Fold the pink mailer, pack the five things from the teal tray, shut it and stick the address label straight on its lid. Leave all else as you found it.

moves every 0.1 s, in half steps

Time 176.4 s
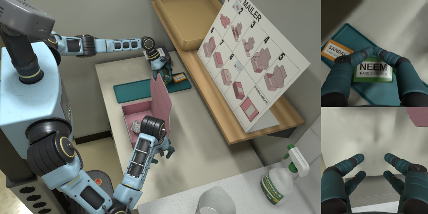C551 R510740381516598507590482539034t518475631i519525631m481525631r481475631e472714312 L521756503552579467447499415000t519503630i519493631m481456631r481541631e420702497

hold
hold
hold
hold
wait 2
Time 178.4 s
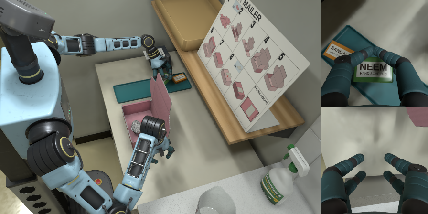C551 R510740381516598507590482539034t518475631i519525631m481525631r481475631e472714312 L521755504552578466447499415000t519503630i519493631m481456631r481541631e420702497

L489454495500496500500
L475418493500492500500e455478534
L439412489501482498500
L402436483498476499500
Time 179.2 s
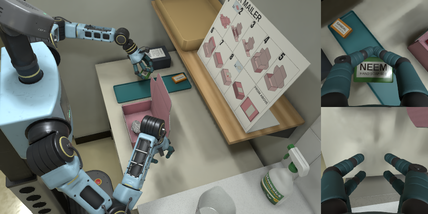C551 R510740382516598507590483540034t518475631i519525631m481525631r481475631e472714312 L494741501560578483471501404000t519503630i519493631m481456631r481541631e387689509

L387500436499470502500
Re500500500 L406500403496472503500e497318525
L442500369495476502500
L475496360494474499500
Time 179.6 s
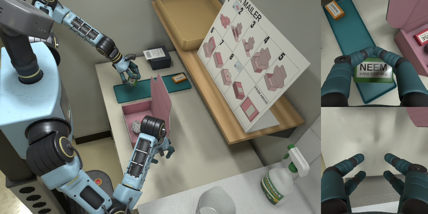C551 R510740381516598507590483539034t518475631i519525631m481525631r481475631e472713312 L480741485561579493488500401000t519503630i519493631m481456631r481541631e381662514

L508490367496468498500e492688461
L533486374498466499500e525730432
L551486374498466499500e568724408
L563488371500468500500
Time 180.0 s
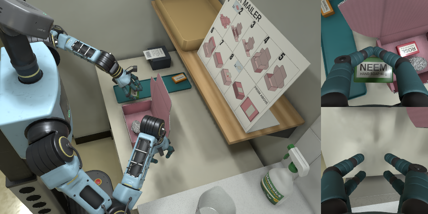C551 R509740382516598507590482539034t518475631i519525631m481525631r481475631e472714312 L485740465562578504508499400000t519503630i519493631m481456631r481541631e383696505

L566494370500470500500
L565502371500470500500
L561524380500468500500e609586377
L555548393501470498500e587560386
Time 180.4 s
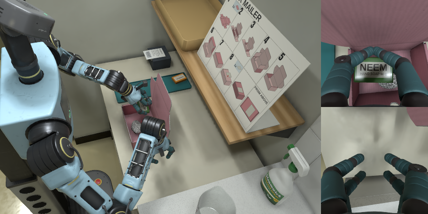C551 R510740381516598507590482539034t518475631i519525631m481525631r481475631e472713312 L497742445560579516526499404000t519503630i519493631m481456631r481541631e403719485

L538582425501478498500e546536420
L520602457
L505594485
L499572497
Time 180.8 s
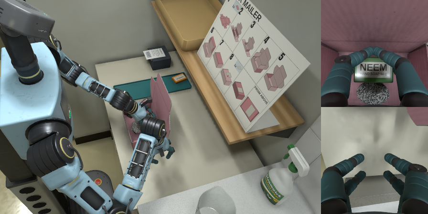C551 R510740381516598507590482539034t518475631i519525631m481525631r481475631e472713312 L501757438559578521534500406000t519503630i519493631m481456631r481541631e408724473

L496548505
L496532505
L496518503
L497508501
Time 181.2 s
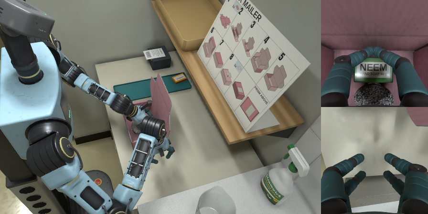C551 R510740381516598507590482539034t518475631i519525631m481525631r481475631e472713312 L501762438559578520533499406000t519503630i519493631m481456631r481541631e406724473

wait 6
L499500502
hold
hold
hold
L498498499
hold
hold
hold
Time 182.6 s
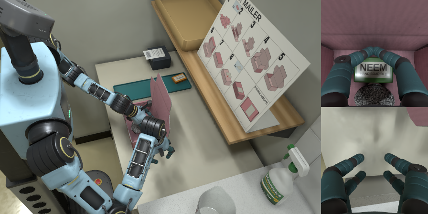C551 R510740381516598507590482539034t518475631i519525631m481525631r481475631e472713312 L501763438559578520533499406000t519503630i519493631m481456631r481541631e406724473

hold
Lt500493496i500515492m500522498r500479497
Lt500516502i500491501m500510500r500492500
Lt500539502i500467502m500498500r500505500
Lt500543501i500459501m500494500r500509500
Li500463500m500493500r500509500
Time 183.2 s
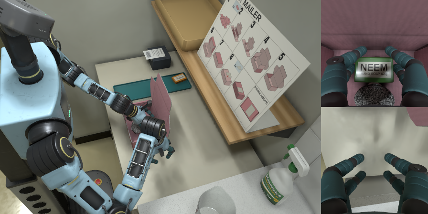C551 R510740381516598507590482539034t518475631i519525631m481525631r481475631e472713312 L501763438559578520533499406047t519534633i519471633m481454631r481545631e406724473

Lt500516498i500479498
Lm500498500r500502500
hold
hold
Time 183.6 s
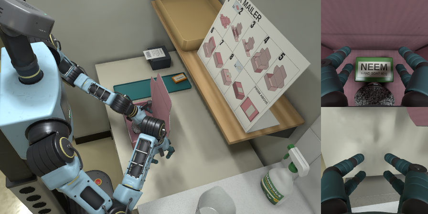C551 R510740381516598507590482539034t518475631i519525631m481525631r481475631e472713312 L501763438559578520533499406083t519550631i519450631m481450631r481550631e406724473

hold
hold
L496474500
L493446506e507494512
L479416526501498498500e497488530
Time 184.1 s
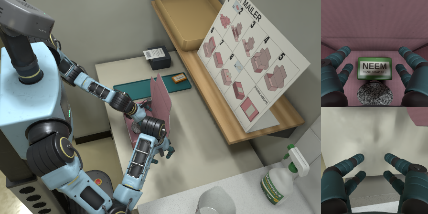C551 R510740381516598507590482539034t518475631i519525631m481525631r481475631e472713312 L501757439559578520533499406083t519550631i519450631m481450631r481550631e406724474

L465406552502496496500t500495500i500504500m500504500r500496500e480480548
L447426585503496493500e447468570
L436456612503496493500i500504500m500504500r500496500e416452589
L428484630504494491500t500497500i500504500m500504500r500496500e394430598
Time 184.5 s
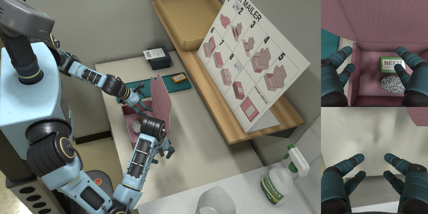C551 R510740381516598507590482539034t518475631i519525631m481525631r481475631e472714312 L492746453562576522535499406075t519545631i519454631m481453631r481547631e398719485

L424498637504494491500r500498500e386404601
L429506641504494491500t500493500i500511500m500511500r500490500e389390589
L443508639504496491500t500497500i500504500m500504500r500496500e396398561
L470508638506496492500t500501500i500499500m500500499r500499500e415430526
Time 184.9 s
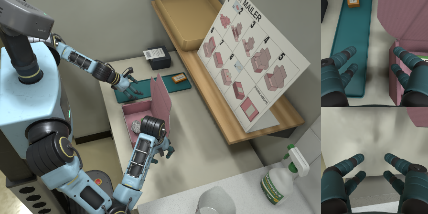C551 R510740381516598507590482539034t518475631i519525631m481525631r481475631e472714312 L481747478565572525538498407064t519540631i519460631m481460631r481541631e379702500

L501510638506496492500t500503500i500496500m500497500e448458511
L541508628506494492500m500497500e496492505
L578508616507494490500e538520500
L608506595505492489500e573546490
